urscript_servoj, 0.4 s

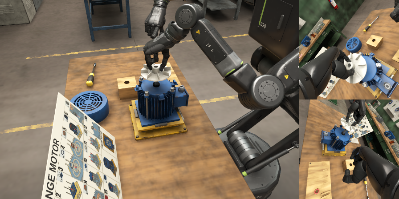R joints 100 53 -94 101 100 -55 -8, 496 -170 264, 0 0 -100, 58 82 0, 24, tips 17 19 106, 17 74 107, 6 44 74, -10 40 66, -21 39 60. L joints 66 19 -41 93 44 -93 23, 563 75 276, 0 0 -100, -92 40 0, 13, tips 15 -27 124, 15 -64 125, 7 -45 63, -10 -43 56, -22 -42 51. Torso joints 304. Base. Camera 720 755 702, -15 -76 -64, -98 20 -1
servoj([1.7403, 0.9299, -1.6413, 1.7706, 1.7435, -0.9557, -0.1463]) # right
rq_move(190) # right
set_thumb([0.017, 0.019, 0.106]) # right
set_index([0.017, 0.074, 0.107]) # right
set_middle([0.006, 0.044, 0.074]) # right
set_ring([-0.010, 0.040, 0.066]) # right
set_little([-0.021, 0.039, 0.060]) # right
servoj([1.1465, 0.3367, -0.7231, 1.6215, 0.7672, -1.6244, 0.4041]) # left
rq_move(222) # left
set_thumb([0.015, -0.027, 0.124]) # left
set_index([0.015, -0.064, 0.125]) # left
set_middle([0.007, -0.045, 0.063]) # left
set_ring([-0.010, -0.043, 0.056]) # left
set_little([-0.022, -0.042, 0.051]) # left
set_torso([0.304])
set_base([0.000, 0.000, 0.0000])

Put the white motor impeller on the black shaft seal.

set_little([-0.021, 0.039, 0.059]) # right
servoj([1.1255, 0.3023, -0.7548, 1.6343, 0.7202, -1.6209, 0.4553]) # left
rq_move(255) # left
set_thumb([0.016, -0.042, 0.120]) # left
set_index([0.017, -0.050, 0.121]) # left
set_ring([-0.011, -0.042, 0.056]) # left
set_base([0.000, 0.000, -0.0001])
